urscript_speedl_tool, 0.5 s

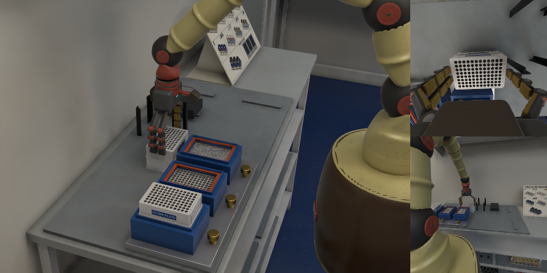R -83 813 1260, -1 100 0, 33 0 94, 132. Base. Camera 1752, 2 53 85, 100 -3 0

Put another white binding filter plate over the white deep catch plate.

speedl(in_tool([0.000, 0.000, 0.008, 0.00, 0.00, 0.00]), a=5)
rq_move(0)
set_base([0.000, 0.000, 0.000])
